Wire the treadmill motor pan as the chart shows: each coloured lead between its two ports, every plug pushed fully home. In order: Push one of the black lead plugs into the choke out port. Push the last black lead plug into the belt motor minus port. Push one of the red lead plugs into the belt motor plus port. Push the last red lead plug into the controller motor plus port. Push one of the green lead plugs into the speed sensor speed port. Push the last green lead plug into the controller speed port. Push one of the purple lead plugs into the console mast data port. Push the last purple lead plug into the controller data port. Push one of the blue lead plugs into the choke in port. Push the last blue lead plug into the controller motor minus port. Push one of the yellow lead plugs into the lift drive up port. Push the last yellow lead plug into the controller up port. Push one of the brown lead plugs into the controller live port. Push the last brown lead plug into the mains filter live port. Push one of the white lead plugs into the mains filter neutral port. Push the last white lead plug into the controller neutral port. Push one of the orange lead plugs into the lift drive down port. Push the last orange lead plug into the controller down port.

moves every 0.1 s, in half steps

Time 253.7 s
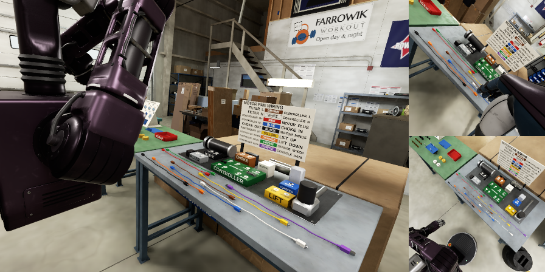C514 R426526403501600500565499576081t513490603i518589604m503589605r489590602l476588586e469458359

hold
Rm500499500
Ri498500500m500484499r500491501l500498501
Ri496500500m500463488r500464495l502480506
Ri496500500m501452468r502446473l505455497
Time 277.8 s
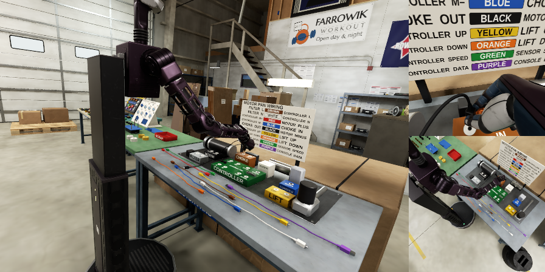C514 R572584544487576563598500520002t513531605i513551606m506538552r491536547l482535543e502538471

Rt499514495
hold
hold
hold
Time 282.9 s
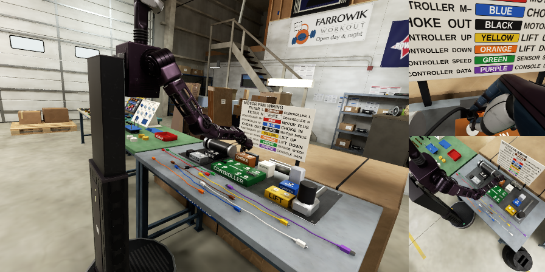C514 R570585545494576565598491519000t505531604i514549606m506538552r491536547l482535543e499540470

R487458458491498518500t507513496
R480462429482496508500
R473474406474494498500
R468484399469492493500t505513496
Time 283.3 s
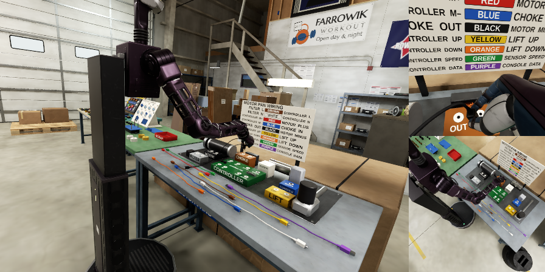C514 R567578532488582556598499521001t507531604i513550606m506538552r491536547l482535543e498541458

R466492398463490490500
R464496398463490490500e490486407
R461498397463490490500e489480405
R463498394463490490500
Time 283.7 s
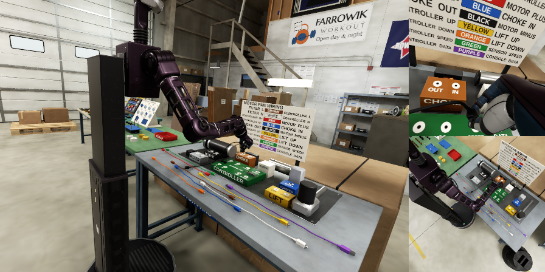C514 R560577510491594533596499527001t507531604i513550606m506538552r491536547l482535543e495539440

R465498396463490489500
R466498398463490489500t503512496i502488496
R466498398463490489500
R463500396462492487500
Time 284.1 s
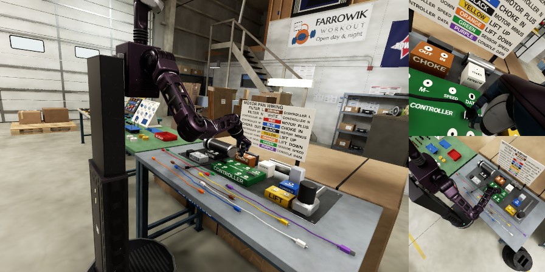C514 R554577488498600508594499534001t507531604i513550606m506538552r491536547l482535543e491533423

R462502399462492487500
R461506401464490486500
R461510401464490486500
R462518399464492486500
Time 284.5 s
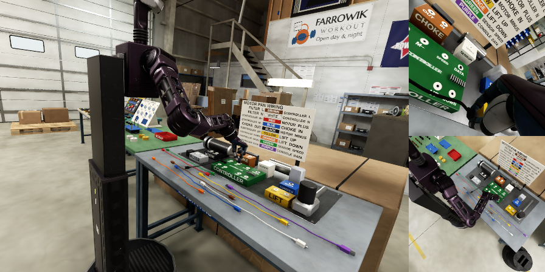C514 R546578466508598484592499539001t506531604i513550606m506538552r491536547l482535543e484525409

R465524400464492486500
R467528401464492484500
R468534403464492484500
R466538406466492484500e446486475
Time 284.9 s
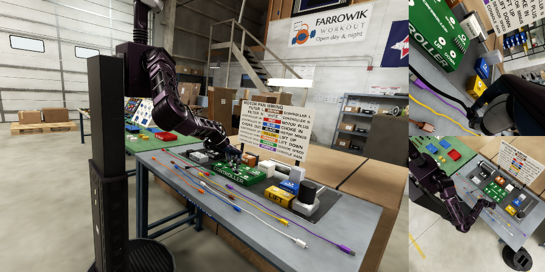C514 R540583445520590461589499545001t506531604i513550606m506538552r491536547l482535543e474520400

R467544408465492482500e444494482
R470550411465492482500e439508494
R474562416467492481500e438526509
R477572426467492481500e442542522
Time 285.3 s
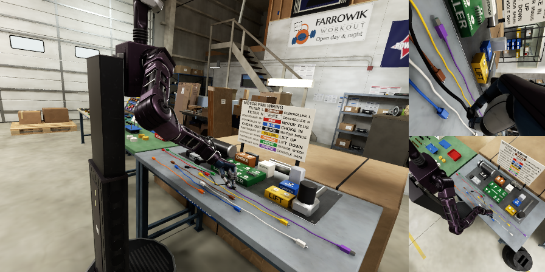C514 R534593426533575443587499550001t506531604i513550606m506538552r491536547l482535543e461521399

R479576446472492486500
R484570469484496490500
R492558488492498496500
R500542500
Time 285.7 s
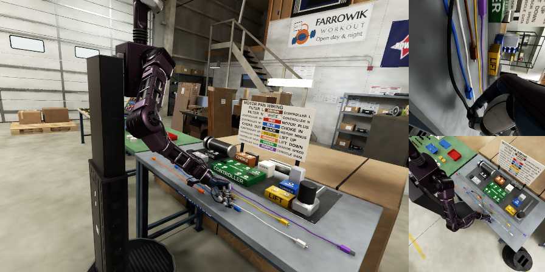C514 R531606417541564435585500553001t506531604i513550606m506538552r491536547l482535543e454530405

R501526504
hold
hold
hold
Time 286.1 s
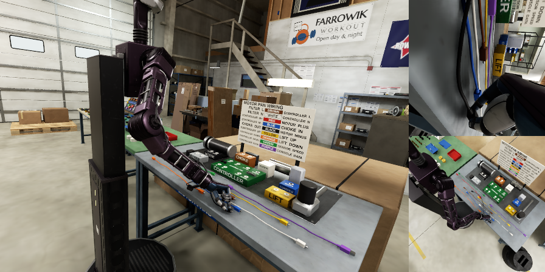C514 R531610417541564435585500553001t506531604i513550606m506538552r491536547l482535543e455532407

R501500502
hold
Rt502506499i501494499
Rt499500500i500499500
R499488504t500498500i500502500
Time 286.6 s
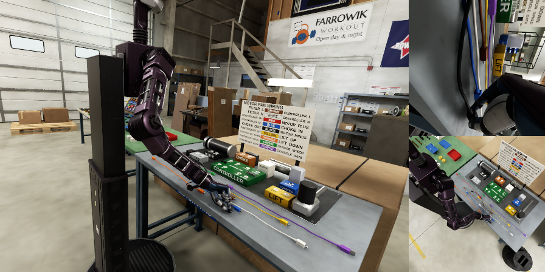C514 R531610417541564435585500553002t506530604i513551607m506538552r491536547l482535543e455533408

R498470507t500496499i499504499
R492448515t502490500i499510499m500500502r500500501l500500501
R484432528499500498500t504490500i499509499m500497504r500497503l501498502e492464469
R479430534t505493500i500505499m500499505r500498505l500499504
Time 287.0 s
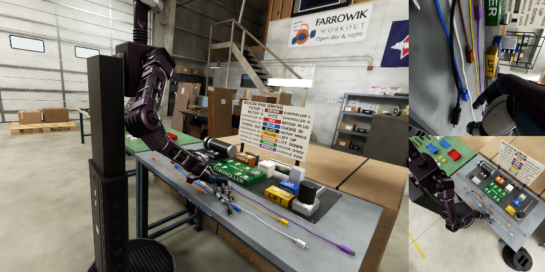C514 R530601420541564435585500553014t508522604i512559606m506537554r491535548l482534544e453528403

R481442533t504498500m500499506r500499503l500499503
R487462525t503500500i500498500m500500505r500500502
R494482514m500500505r500501503l500500501
Rm500500502l500500501
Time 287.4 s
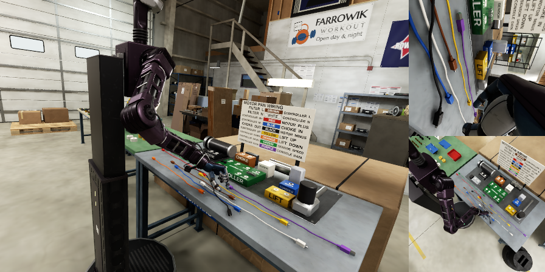C514 R527592425541564435585499553015t512520604i512559605m506536561r492534552l482533547e452524400

R501500502m500500502r500501503l500500501
Rr500500502l500500501
Rl501500501
Rm500501500l501500501
R501500504l500500501
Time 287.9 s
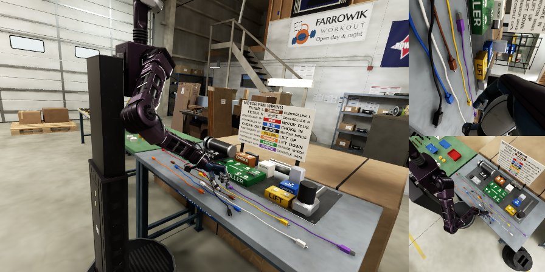C514 R527592425541564435585499553015t512520604i512558605m506536562r492534555l482533548e452524400

R504500505l500500501
Rl500500501
hold
hold
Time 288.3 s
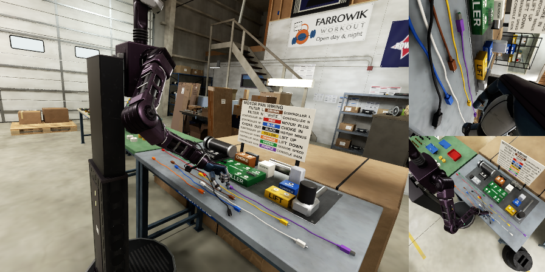C514 R528592425541564435585499553015t512520604i512558605m506537562r492534555l482533549e452525401

R508514493503514503500
R516530484508526504500
R521538481508534504500
R521536479508534504500
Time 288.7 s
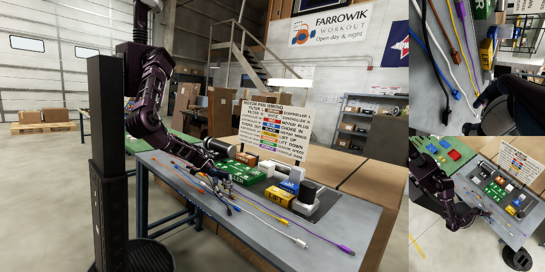C514 R530598421528568432593499537015t512520604i512558605m506537562r492534555l482533549e454529405

R521536479509534503500
R518536478509534503500
R517538480507528502500
R512536486504518501500
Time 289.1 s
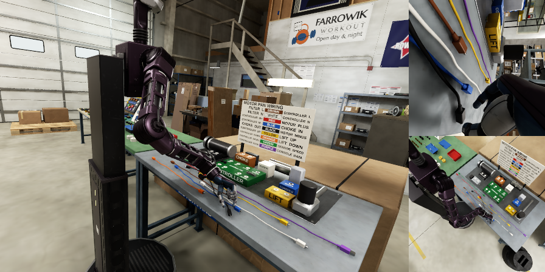C514 R533606416512572432599500517015t512520604i512558605m506537562r492534555l482533549e457536412

R507532489e516512516
R502524493
R499512498500500500500
hold
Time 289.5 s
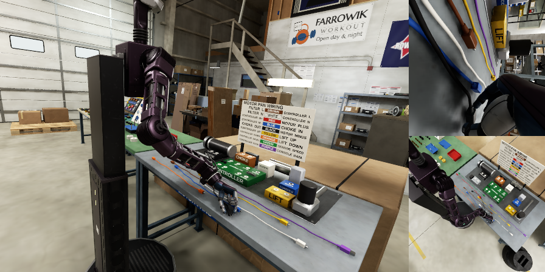C514 R534611415510572432599500515015t512520604i512558605m506537562r492534555l482533549e459538414

R499500503
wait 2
Rt500505500i500495500
hold
Ri500495500
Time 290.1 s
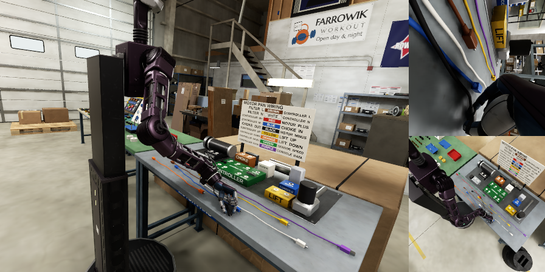C514 R534611415510572432599500515010t512524604i513554605m506537562r492534555l482533549e459538414

Rt501504500i501495500
Rt500504500i500495500
Ri501495500
Rt500504500i501495500
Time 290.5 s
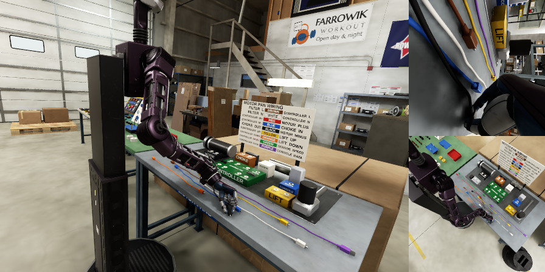C514 R534611415510572432599500515005t512527605i513550606m506537562r492534555l482533549e459538414

Rt501502499i501496499
Rt501508498i501492497m500500499r500500499l500500499
Rt502513495i502487494m500500497r500500497l500500498
Rt501514495i502487494l501500498
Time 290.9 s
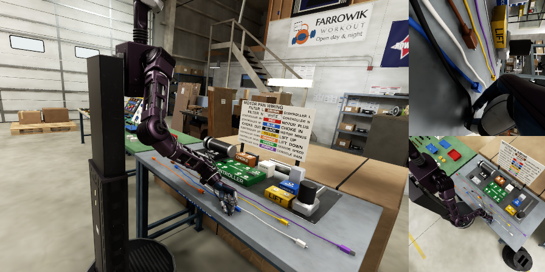C514 R534611415510572432599500515003t513528604i513548605m506537560r492534553l482533548e459538414

Rt501515495i502487495m500500497l501501498
Rm500500497r500500498l501501498
Rr500500498
Rm500500497r500500498l500500498
hold
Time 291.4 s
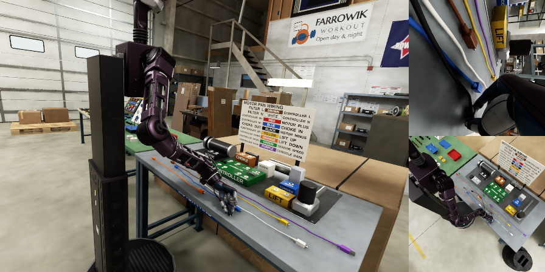C514 R534611415510572432599500515002t512528604i513549605m506537556r492534551l482534545e459538414

Rm500500498r500500498l500500498
Rt502514496m500500498r500500498
hold
R501494502
R500472508502500499500m500501498r500501499l500501499
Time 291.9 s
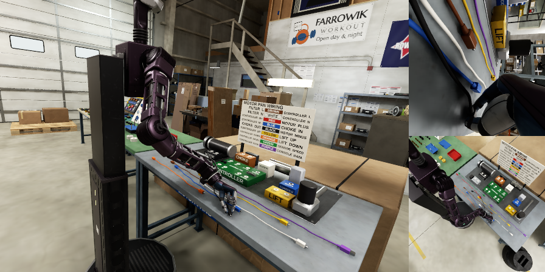C514 R534610415510573432599500515002t513528604i513549605m506537554r492534549l482534544e459538414

R502448518504500501500
R504436545513500502500
R506434573522500504500
R507446596528498504500r500501499e516498499
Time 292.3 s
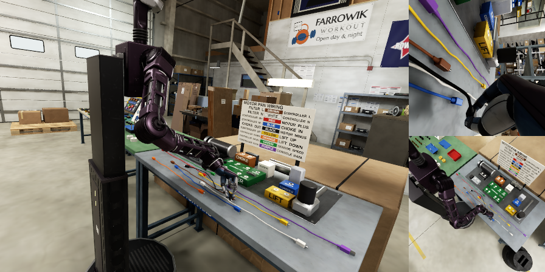C514 R535598426509580441599499515003t513528604i513549605m506538553r492535548l482535543e458535410

R509460604529498506500
R511472603529498506500
R513474603529500506500
R511474608529500506500
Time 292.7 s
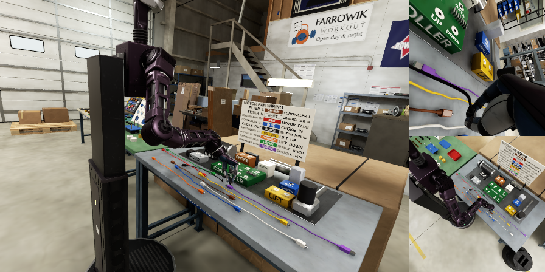C514 R537592447507591458599500516003t513528604i513549605m506538553r492536547l482535543e463538414

R507474609529498506500
R507476609528498504500
R507478609528498504500
R507478611531500505500e527524552
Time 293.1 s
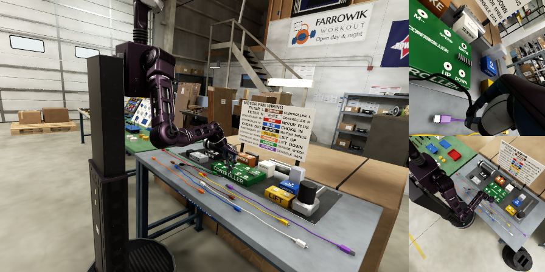C514 R539588470504597477599499517003t513528604i513549605m506538553r492536547l482535543e467544424

R509478608531498505500
R509476608529498506500
R506476607529498506500
R506474607529498506500
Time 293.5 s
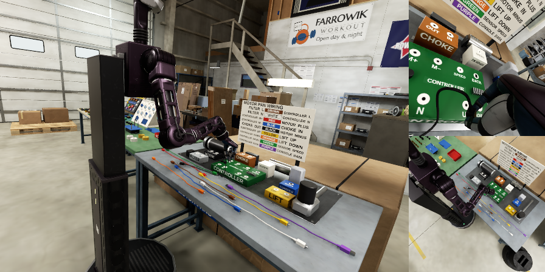C514 R540583492501600498598500517003t513528604i513549605m506538552r492536547l482535543e473548436

R506476605529500506500
R506476605529500506500
R506476607530498503500
R508476606530498503500
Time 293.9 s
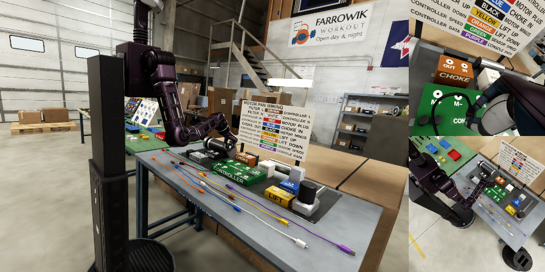C514 R542578514497598518598499518003t513528604i513549605m506538553r492536547l482535543e476551451

R511478608529498506500
R516478606529498506500e527494565
R526478603529500506500e543484550
R550478585529500506500e555476542
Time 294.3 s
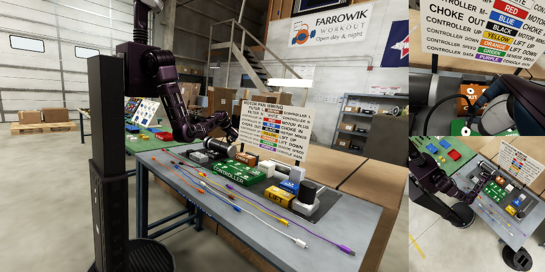C514 R546574536493592537598500519003t513528604i513549605m506538552r492536547l482535543e482550464

R573480567531500505500e559472540
R594488540531498505500
R603502520528498504500
R588530506524500503500
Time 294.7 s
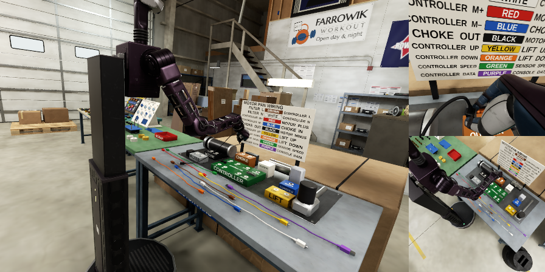C514 R565573545488583555598500520003t513528604i513549605m506538552r492536547l482535543e495543471

R565554501521500502500
R533564498513502500500
R511556496
R499534496
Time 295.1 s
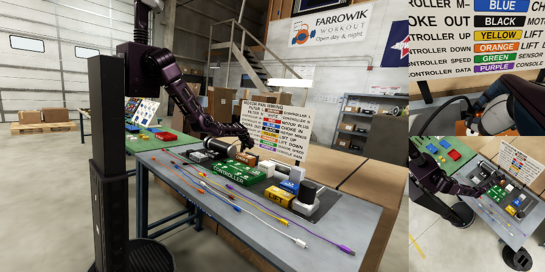C514 R572584545488578561598500520003t513528604i513549605m506538552r492536547l482535543e500538475

hold
hold
hold
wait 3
R496498499
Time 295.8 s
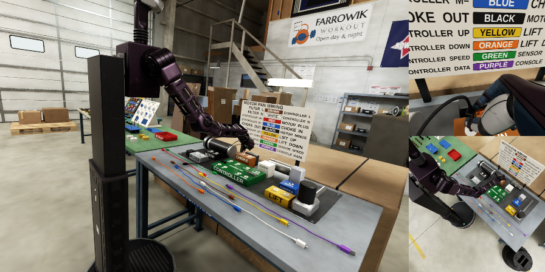C514 R572585545488578561598499520003t513528604i513549605m506538552r492536547l482535543e500538475

hold
hold
hold
hold
R494502502501500496500
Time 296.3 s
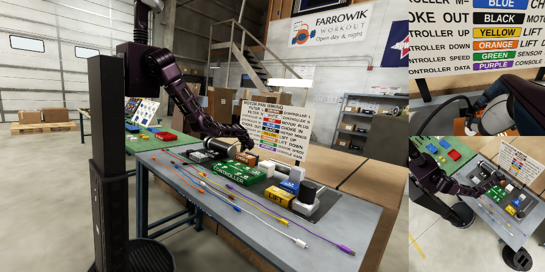C514 R572585545488578561598499520003t513528604i513549605m506538552r492536547l482535543e500539475

R494506502502500493500
R492508502503500489500
R492508502503500489500
R495510504
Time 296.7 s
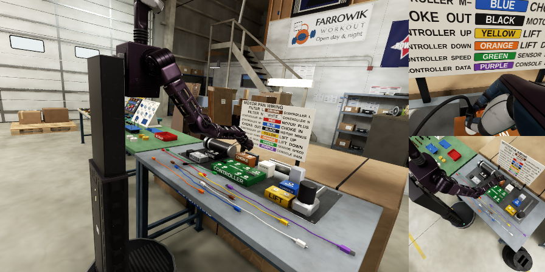C514 R571586545493578562598493520003t513528604i513549605m506538552r492536547l482535543e498540474

R497510503
R499510503
R498510501
R498508501t503514495
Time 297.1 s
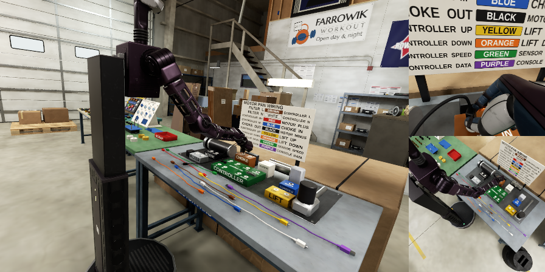C514 R571589545494578563598492520003t513528604i513549605m506538552r492536547l482535543e498540475

R498506501
R498504501
hold
hold
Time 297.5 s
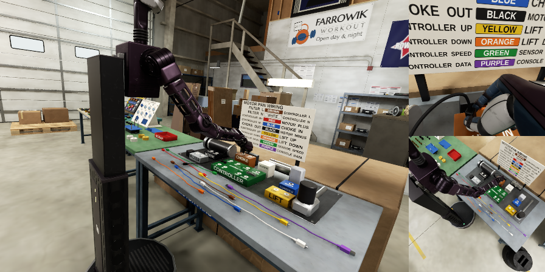C514 R571589545494578563598492519003t514529604i513549605m506538552r492536547l482535543e499539475

R496506499t501516494i503484494
R495510497t501522491i504479491
R495514497t501522490i504478490
R496514495t501523490i504477489
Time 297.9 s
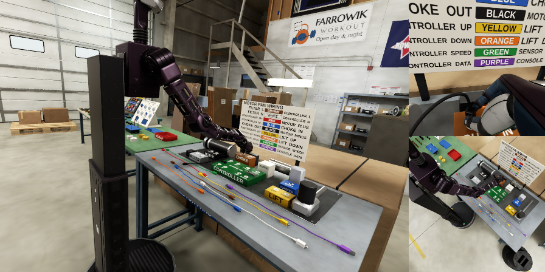C514 R571590545494577563598491519002t514529604i514549605m506538552r492536547l482535543e499539475

R495516497t501522490
R495518497
R496520499
R496522499
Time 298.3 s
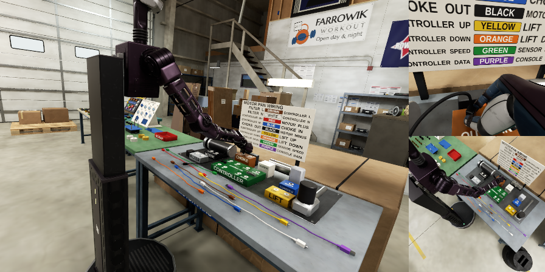C514 R571591544495577563598491519001t515530604i513549605m506538552r492536547l482535543e499539475

hold
hold
hold
R494510502495500510500t499516494i503482493
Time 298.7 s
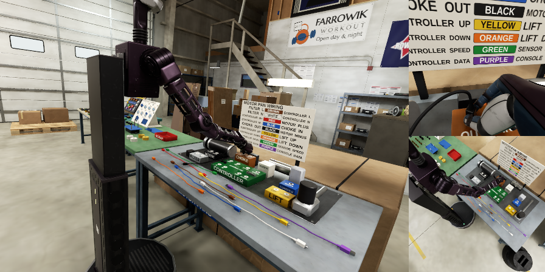C514 R571592544495577563598491519001t515530604i513549605m506538552r492536547l482535543e500539476

R496506499493500517500t500506498i501494498
R498498488494498514500t500499500i500501500
R500486475498498507500t501497500i500503500
R505458456499496503500t500495500i500504500
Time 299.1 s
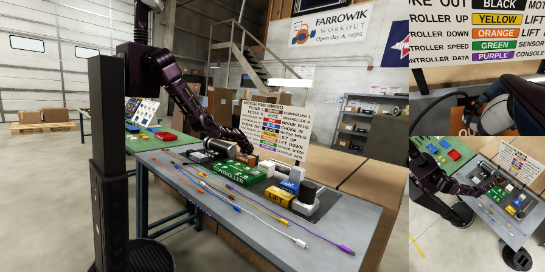C514 R571591543488578561598499520004t516529604i513552606m506538552r492536547l482535543e501538474

R507428450500490500500t498491500i499508499m500499504r500500503l500498502
R507414456500478500500t498493501i500506500m500498506r500499503l501498503
R503412470503466501500t498495501m500500505r500498506l500499504
R486416483503458501500m499500505r500499503l500499503
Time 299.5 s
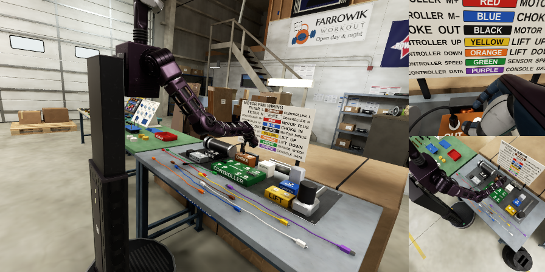C514 R573576534480578559594500533015t514521604i513559606m506537557r492535550l482533546e504536463

R462426491500456500500t499500500m499500504r500500503
R434448497500458500500m500499504r500500502l500500501
R414472500500458500500m500500502r500499502l500500501
R408494500501458502500m500500501r500500502l501500501
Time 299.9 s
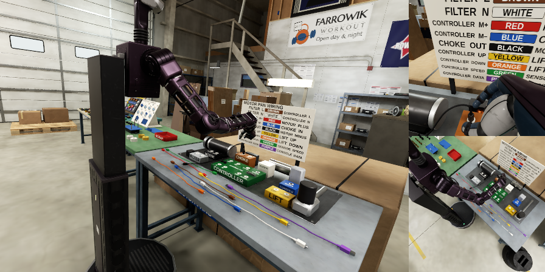C514 R561565532464578551581499558015t513520605i513559606m505536562r492534554l482533548e506535455

R406504500503458501500r500500502l501500502
R406506502503458501500
R404506503501458502500
R406506502501458502500l500500501
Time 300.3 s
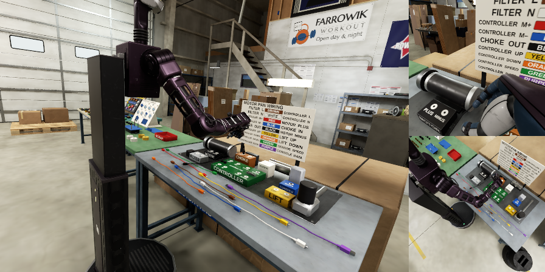C514 R542566532451578539561499579015t513521604i513559606m505536562r492534556l483533549e502537451

R407506504501458502500
R407504504501456502500e498500488
R408504506501458502500e508490485
R409506505500458500500e514484485
